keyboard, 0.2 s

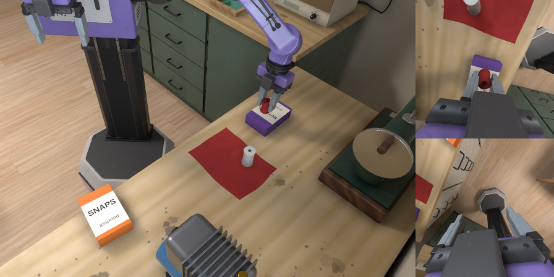R -326 441 686, 0 100 0, -100 0 2, 94. L 205 666 723, -6 100 -7, -75 0 66, 29. Camera 763, 3 75 66, 100 -4 0

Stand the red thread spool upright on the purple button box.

L> d14 f12 w14 x29
